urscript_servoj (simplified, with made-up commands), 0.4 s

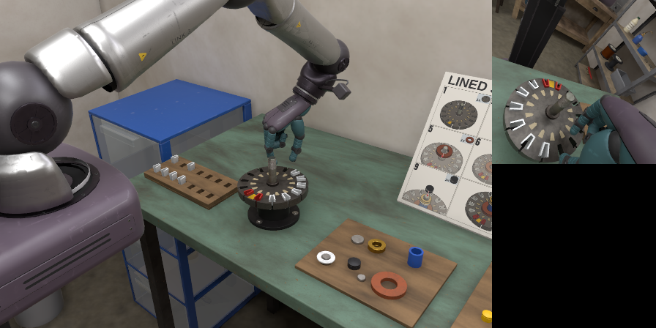R joints 9 71 12 54 6 89 -154, 569 3 114, -1 1 -100, -87 49 2, 16, tips 15 25 124, 15 69 126, 7 43 71, -10 41 61, -22 39 56. Torso joints 826. Base. Camera -128 -538 592, 64 60 -48, 66 -75 -6
servoj([0.1617, 1.2349, 0.2012, 0.9504, 0.0996, 1.5590, -2.6941])
rq_move(213)
set_thumb([0.015, 0.025, 0.124])
set_index([0.015, 0.069, 0.126])
set_middle([0.007, 0.043, 0.071])
set_ring([-0.010, 0.041, 0.061])
set_little([-0.022, 0.039, 0.056])
set_torso([0.826])
set_base([0.000, 0.000, 0.0000])

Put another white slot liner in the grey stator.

servoj([0.1945, 1.1056, 0.2196, 1.2278, 0.3787, 1.2064, -2.3308])
set_index([0.015, 0.068, 0.126])
set_middle([0.006, 0.043, 0.074])
set_ring([-0.010, 0.040, 0.065])
set_little([-0.022, 0.039, 0.060])
set_torso([0.825])
